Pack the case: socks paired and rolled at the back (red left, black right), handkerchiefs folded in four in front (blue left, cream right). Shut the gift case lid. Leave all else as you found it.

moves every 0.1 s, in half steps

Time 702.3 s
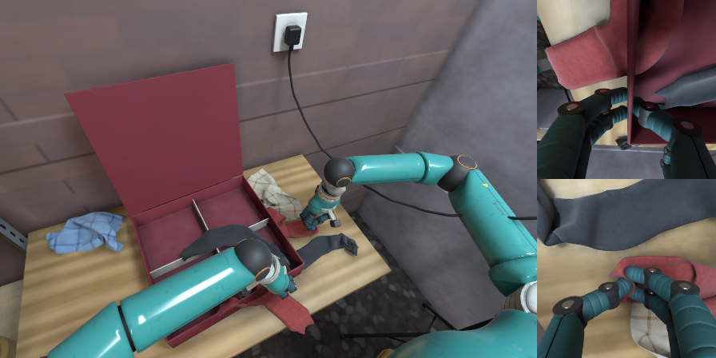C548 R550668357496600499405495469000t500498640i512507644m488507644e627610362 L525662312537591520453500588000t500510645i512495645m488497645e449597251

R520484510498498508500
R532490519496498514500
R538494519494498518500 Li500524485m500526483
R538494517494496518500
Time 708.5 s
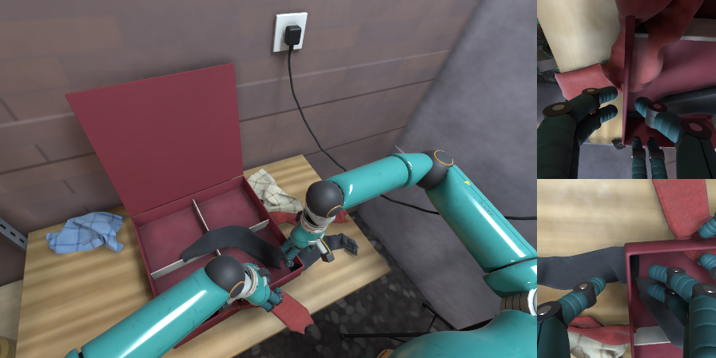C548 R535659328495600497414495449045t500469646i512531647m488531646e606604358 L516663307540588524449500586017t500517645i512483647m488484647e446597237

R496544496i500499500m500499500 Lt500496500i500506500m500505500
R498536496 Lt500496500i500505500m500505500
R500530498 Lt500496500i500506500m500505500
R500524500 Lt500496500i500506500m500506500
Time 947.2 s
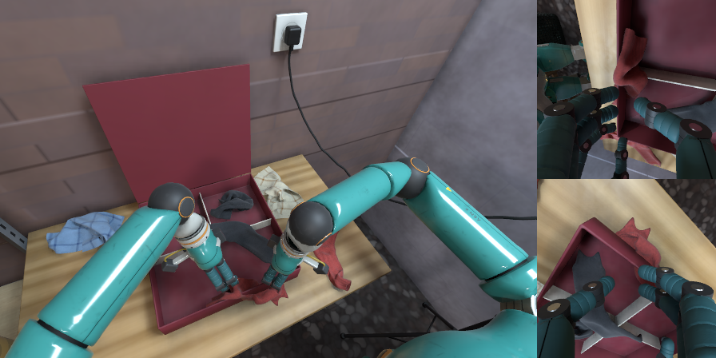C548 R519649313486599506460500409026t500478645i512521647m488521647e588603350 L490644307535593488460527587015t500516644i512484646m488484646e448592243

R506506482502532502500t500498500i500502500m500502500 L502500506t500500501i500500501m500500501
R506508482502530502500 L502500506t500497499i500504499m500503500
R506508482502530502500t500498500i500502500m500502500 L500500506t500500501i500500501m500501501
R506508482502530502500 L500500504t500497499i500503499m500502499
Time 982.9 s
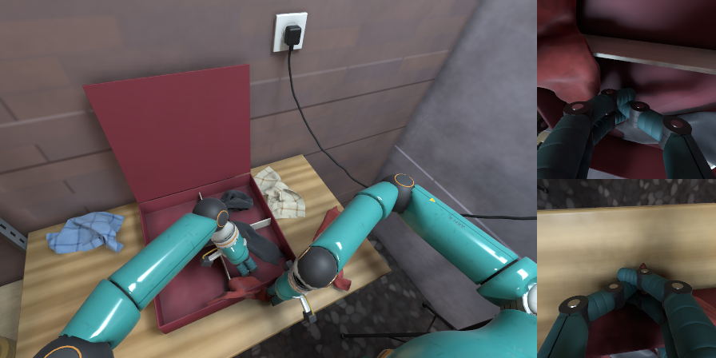C548 R524671306483598509412489454000t500503639i512499642m488499642e589617351 L503668322537593494459522588000t500499643i512501644m488499645e450603258

Lt500493496i500505498m500507496
hold
Lt500492496i500505498m500508496
hold
Lt500494497i500504498m500506497
Lt500498499i500501500m500503499
Lm500502499
Lt500499499i500499500m500502499
Lt500501500i500499500m500501499
Lt500499499i500500499m500503499
Lt500491495i500506497m500508496
Lt500489493i500508496m500510494
Lt500490494i500507497m500509495
R500498496 Lt500491495i500506497m500508496
R502498492 Lt500490495i500507497m500509496
R504498490 Lt500491495i500506497m500508496
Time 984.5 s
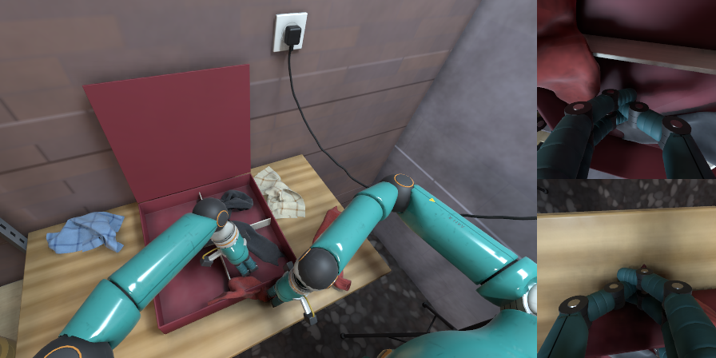C548 R524671305483598509412489454000t500503639i512499642m488499642e589617351 L503668322537593494459522588000t500498642i512503644m488501644e450603258

R504498490 Lt500494497i500504499m500506498
R504496490e496492498 Lt500499499i500500501m500502499
R506496490e496490500 Lt500500499i500499501m500501500
R506496490m500485491 Lt500504502i500496502m500498501e500492500
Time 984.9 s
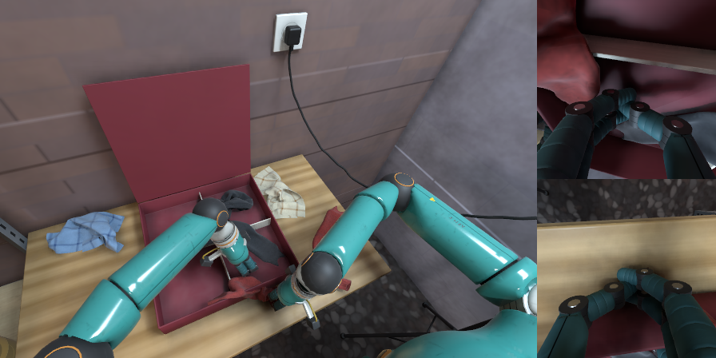C548 R525670303483598509412489454000t500503639i512498642m488499642e588616350 L503668322537593494459522588000t500499642i512502644m488500645e450603258

R504494490 Lt500499500i500499500m500501499
R502490490 Lt500497499i500500499m500503498
R504492490 Lt500501501i500498501m500500499
R504492492 Lt500499499i500501500m500502499
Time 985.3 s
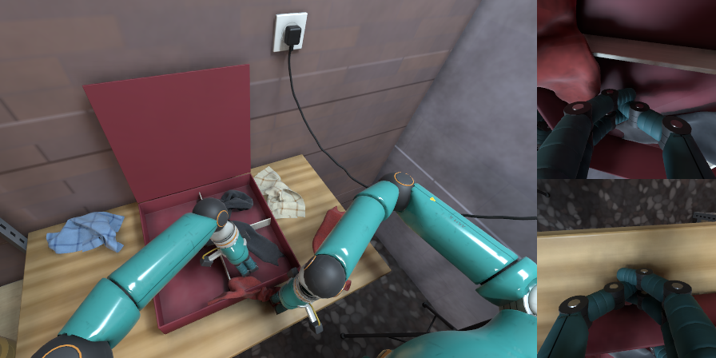C548 R526669301483598509412489454000t500503639i512498642m488499642e587615350 L503668322537593494459522588000t500499643i512502644m488499645e450602258

R504492492 Lt500497498i500502499m500504498
R504494494 Lt500498499i500501500m500503499
Ri500486492 Lt500494497i500503498m500506497
hold
Lt500497498i500501499m500503498
Lt500496498i500502499m500504498
Lt500494497i500504498m500506497
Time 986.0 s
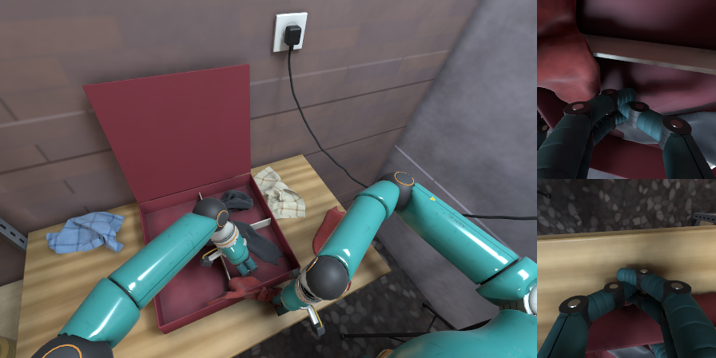C548 R527668300483598509412489454000t500503639i512498642m488499642e587614350 L503668322537593494459522588000t500498642i512502644m488500645e450602258

Lt500491495i500506497m500508496
Lt500493496i500505498m500507497
Lt500495497i500503498m500506497
Lt500496498i500502499m500505498
Lm500504498
Lt500495497i500504498m500506497
Lt500496498i500503499m500505498
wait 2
Lt500500499i500499500m500502499
Lt500501501i500498501m500500499
Lt500498499i500501500m500503499
Lt500492495i500505497m500508496
Lt500496498i500502499m500504498
Lt500498499i500501500
Lt500494497i500503499m500506497
Lt500496498i500503499m500505498
Lt500498499i500501500m500503499
Lt500499499i500499500m500502499
Lt500501501i500498501m500500499
Lt500499500i500499500m500501499
Lt500495497i500503498m500505497
Lt500498499i500501500m500504499
Lt500496498i500503499m500505498
Lt500494497i500504498m500507497
Lt500501500i500499500m500501499
R502496498 Lt500502501i500498501m500500499
R504490492 Lt500499499i500500501m500502499
R506486488 Lt500492495i500506497m500508496
R506484486 Lt500493496i500505498m500507497
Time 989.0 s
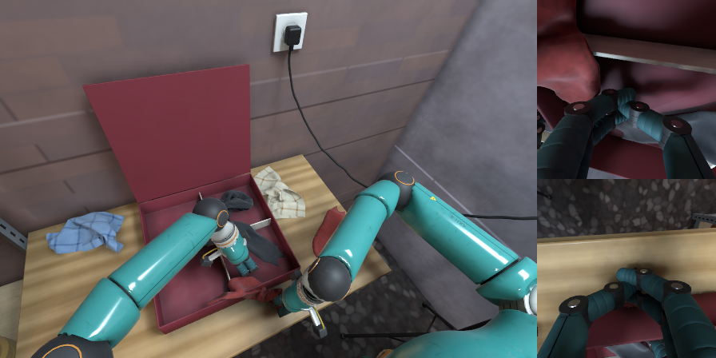C548 R527666299483598509412489454000t500503639i512498642m488499642e587614349 L503668322537593494459522588000t500499642i512502644m488500645e450602258

R506484486t500518488 Lt500495497i500503498m500506497
R506484486i500486492
R506488490
Rm500484491 Lt500492496i500505498m500507497
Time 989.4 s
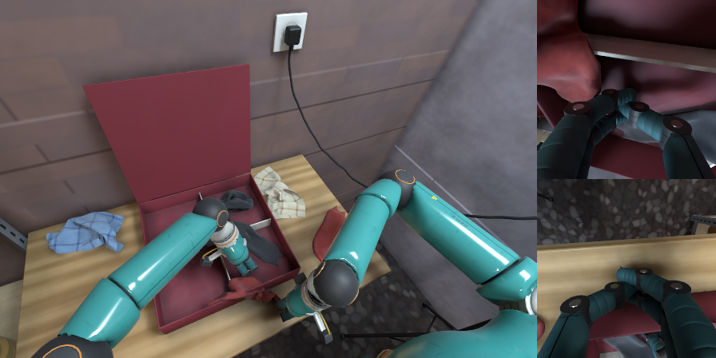C548 R529663296483598509412489454000t500504639i512498642m488499642e585612349 L503668322537593494459522588000t500499642i512502644m488500645e450602258

Ri500485491 Lt500491495i500506497m500508496
R498500500t500518487 Lt500493496i500505498m500507497
Lt500496498i500502499m500504498
hold
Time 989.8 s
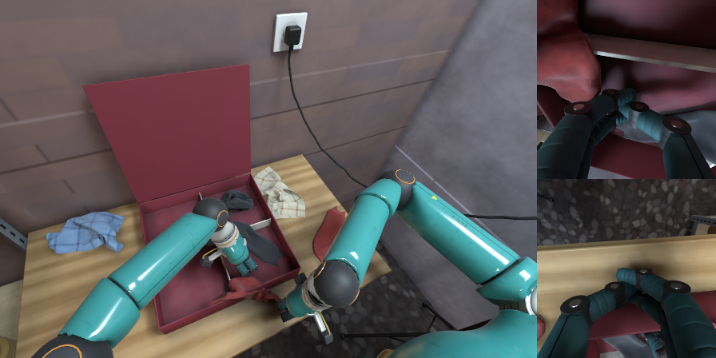C548 R529663296483598509412489454000t500504639i512498642m488499642e585612349 L503668322537593494459522588000t500499642i512502644m488500645e450602258

Lt500497498i500501499m500503498
Lt500497499i500501500
Lt500495498i500503499m500505498
Lt500493496i500505498m500507497
Lt500501500i500499501m500501500
Lt500505502i500495502m500497501
Lt500502501i500497501m500499500
Lt500498500i500500499m500502499
Lt500495497i500503498m500506497
Lt500497498i500502499m500504498
Lt500499500i500500501m500503499
Lt500494497i500504499m500507497
Lt500496498i500503499m500505498
Lt500506502i500495502m500497501
Lt500507503i500494503m500496502
Lt500502501i500497501m500499500
Lt500497498i500501499m500504498
Lt500499500i500499500m500502499
Lt500496498i500502499m500505498
Lt500494497i500504499m500506497
Lt500498499i500501500m500503498
Lt500501500i500499500m500501499
Lt500502501i500497501m500499500
Lt500497498i500501499m500504498
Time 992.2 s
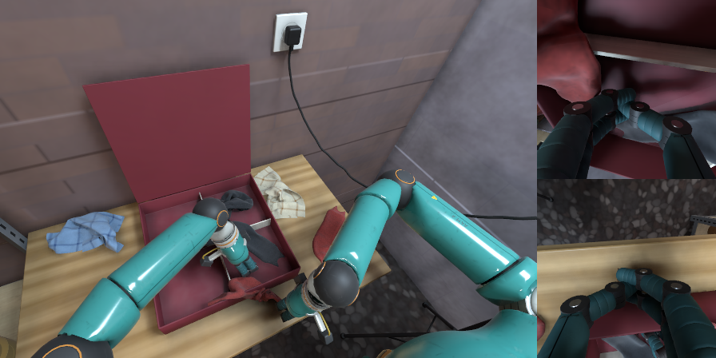C548 R529663296483598509412489454000t500504639i512498642m488499642e585612349 L503668322537593494459522588000t500498642i512502644m488500645e450602258

Lt500491495i500506497m500508496
Lm500509496
R498492506 Lm500508496
R488472518 L500504500t500494496i500504498m500506497
R481462524 L500506500t500494497i500503499m500505497
R490476516 Li500504499m500506497
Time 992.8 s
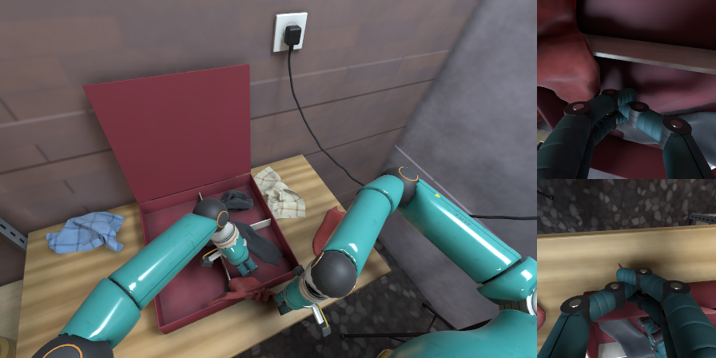C548 R526658299483598509412489454000t500504639i512497642m488499642e586609349 L503669322537593494459522588000t500498642i512502644m488500645e450602259

Li500504498
R500500500 Lt500496498i500502499m500504498
Lt500499499i500499500m500502499
Lt500498499i500501500m500503499
Lt500496498i500503499m500505498
Lt500494497i500504498m500506497
R500496502 Lt500498499i500501500m500502499
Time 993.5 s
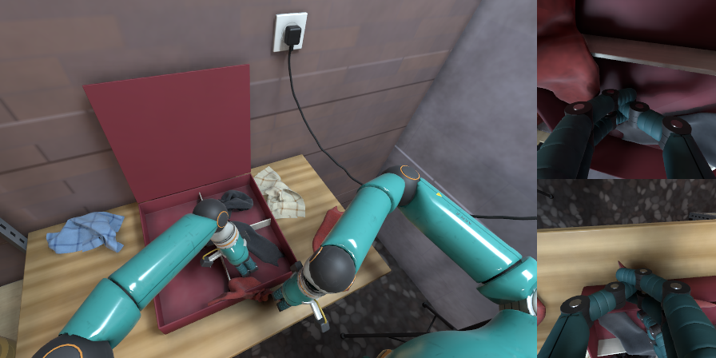C548 R526657300483598509412489454000t500504639i512497642m488499642e586609349 L503669322537593494459522588000t500499642i512502644m488500645e450602259

R492482512 L500504500t500499500i500499500m500501499
R484470522 L500506500
R488476518m500483491
Lt500497498i500502500m500504498
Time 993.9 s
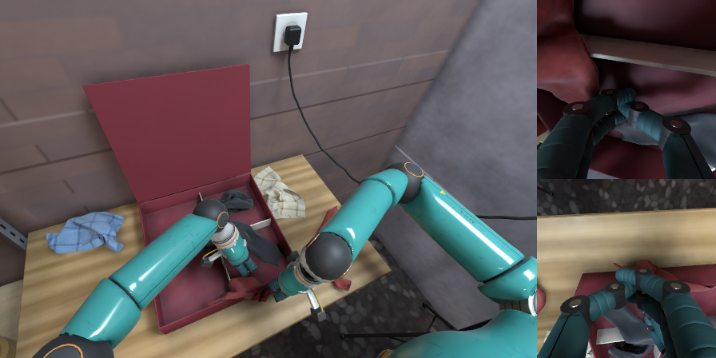C548 R524653303483598509412489454000t500504639i512497642m488499642e587606349 L503669322537593494459522588000t500498643i512502644m488499645e450602259

Lt500496498m500505498
Rm500483490 Li500503500
Lt500497498i500501499m500504498
Lt500501501i500498501m500501500
hold
R498496500 Lt500497498i500502500m500504498
R494484506 L500506500t500503501i500497502m500499500
R492476510
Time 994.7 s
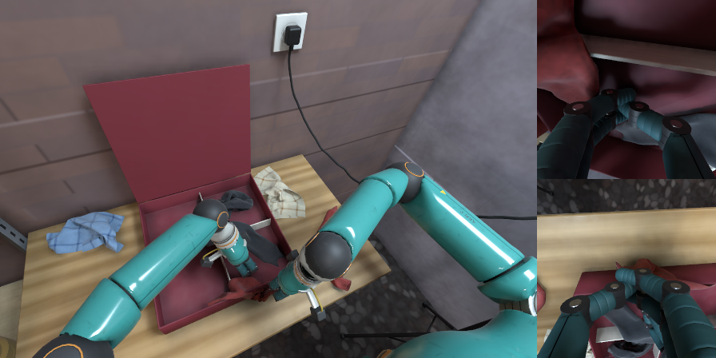C548 R523651304483598509412489454000t500504639i512497642m488499643e586605349 L503669322537593494459522588000t500499643i512502644m488500645e450602259

R494482508 Lt500497499i500501500m500504498
Rt500519486 Lt500494497i500503499m500506497
Lt500496498i500502499m500505498
Ri500486492 Lt500500499i500499501m500502499
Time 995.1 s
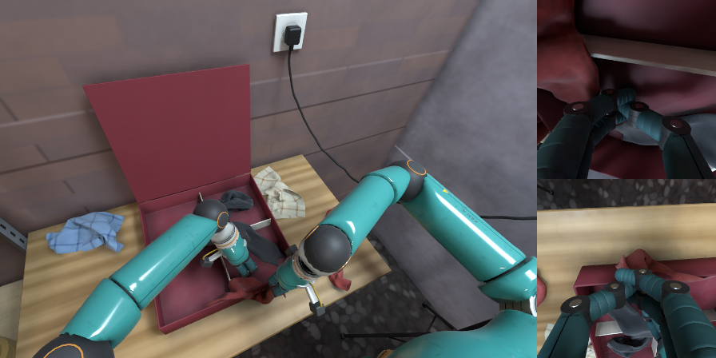C548 R523649304483598509412489454000t500504639i512497641m488499643e587604349 L503670322537593494459522588000t500498642i512502644m488500645e450602259

Li500500501
Lt500496498i500502499m500505497
Lt500489494i500508496m500510495
R500496502 L500506500m500510495
R500486502 L500508500t500492496i500506498m500507496
R500480502 L500508500t500494497i500504499m500506497
